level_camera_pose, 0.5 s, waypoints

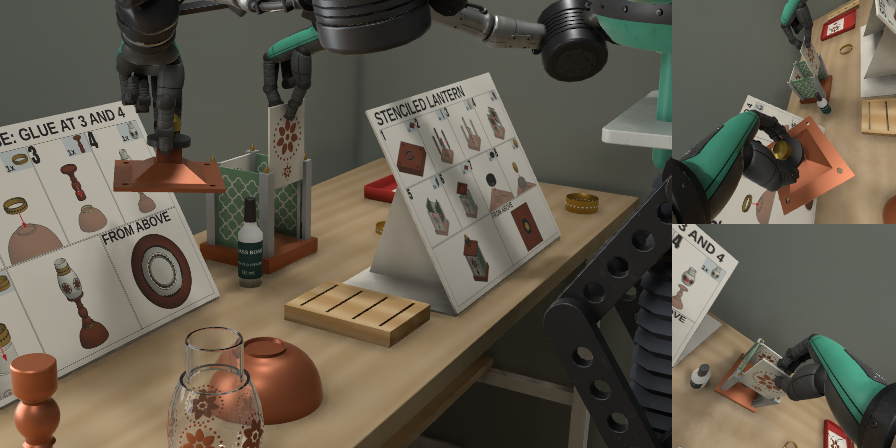R -68 289 1475, -5 100 4, -86 -7 51, 0, tips 15 40 124, 24 53 125, 6 52 125, -10 43 56, -22 42 51. L -196 266 1184, 0 100 0, 13 0 -99, 43, tips 15 -16 124, 23 -75 125, 6 -73 124, -10 -43 56, -22 -42 51. Camera 525, 1 30 95, 100 -2 0
R483572619495600504414493551000t500500500i500500500m500500500r500500500l500500500 L451567546500600500513500401043t500500500i500500500m500500500r500500500l500500500

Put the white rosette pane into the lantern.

R483577619t504529485i497487494m498483490l501499501 L451567546500600500513500401029t501473494i499512498m501514496l501500501
